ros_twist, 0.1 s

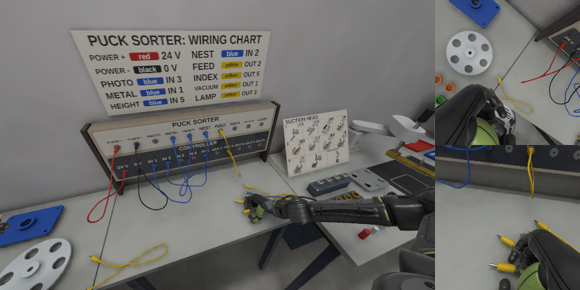R 406 -246 -2, 6 53 -85, 99 -11 0, 14, tips 17 26 106, 17 68 108, 6 44 74, -10 40 66, -21 39 59. L 348 299 327, -4 -87 -49, -37 -44 82, 14, tips 17 -26 106, 17 -68 108, 7 -44 74, -10 -40 66, -21 -39 59. Base. Head -17 36. Camera 105 -25 608, 77 -24 -59, -29 -96 0

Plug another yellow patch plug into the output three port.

right_twist: {linear: {x: 0.000, y: 0.000, z: 0.000}, angular: {x: 0.00, y: 0.00, z: 0.00}}
right_gripper: {position: 0.008}
right_thumb: {thumb_x: 0.000, thumb_y: 0.026, thumb_z: 0.000}
right_index: {index_x: 0.000, index_y: -0.025, index_z: 0.000}
right_middle: {middle_x: 0.000, middle_y: 0.000, middle_z: 0.000}
right_ring: {ring_x: 0.000, ring_y: 0.000, ring_z: 0.000}
right_little: {little_x: 0.000, little_y: 0.000, little_z: 0.000}
left_twist: {linear: {x: 0.000, y: 0.000, z: 0.000}, angular: {x: 0.00, y: 0.00, z: 0.00}}
left_gripper: {position: 0.014}
left_thumb: {thumb_x: 0.000, thumb_y: 0.000, thumb_z: 0.000}
left_index: {index_x: 0.000, index_y: 0.000, index_z: 0.000}
left_middle: {middle_x: 0.000, middle_y: 0.000, middle_z: 0.000}
left_ring: {ring_x: 0.000, ring_y: 0.000, ring_z: 0.000}
left_little: {little_x: 0.000, little_y: 0.000, little_z: 0.000}
cmd_vel: {linear: {x: 0.000, y: 0.000}, angular: {z: 0.00}}
head: {pan: 0.00, tilt: 0.00}
